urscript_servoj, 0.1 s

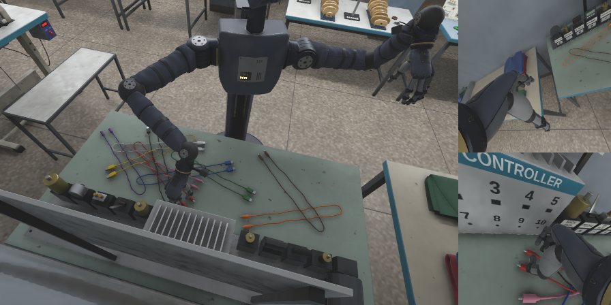R joints 83 52 -103 99 -139 68 -66, 618 -295 29, 19 18 -97, 69 -72 0, 12, tips 17 27 107, 17 66 108, 6 43 74, -10 40 66, -21 39 59. L joints -6 83 62 107 91 -109 12, 354 497 376, 0 0 -100, -100 0 0, 96, tips 15 12 123, 21 -106 124, 4 -106 125, -13 -107 122, -28 -104 102. Torso joints 657. Base. Camera 954 -179 862, -57 8 -82, 6 100 5
servoj([1.4558, 0.9040, -1.7974, 1.7199, -2.4223, 1.1796, -1.1502]) # right
rq_move(222) # right
set_thumb([0.017, 0.027, 0.107]) # right
set_index([0.017, 0.066, 0.108]) # right
set_middle([0.006, 0.043, 0.074]) # right
set_ring([-0.010, 0.040, 0.066]) # right
set_little([-0.021, 0.039, 0.059]) # right
servoj([-0.1091, 1.4544, 1.0745, 1.8756, 1.5847, -1.8974, 0.2132]) # left
rq_move(0) # left
set_thumb([0.015, 0.012, 0.123]) # left
set_index([0.021, -0.106, 0.124]) # left
set_middle([0.004, -0.106, 0.125]) # left
set_ring([-0.013, -0.107, 0.122]) # left
set_little([-0.028, -0.104, 0.102]) # left
set_torso([0.657])
set_base([0.000, 0.000, 0.0000])

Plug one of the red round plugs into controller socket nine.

servoj([1.4523, 0.9047, -1.7983, 1.7388, -2.4308, 1.1921, -1.1343]) # right
rq_move(221) # right
set_index([0.018, 0.066, 0.108]) # right
set_middle([0.007, 0.043, 0.074]) # right
set_ring([-0.010, 0.040, 0.067]) # right
set_base([0.000, 0.000, -0.0001])
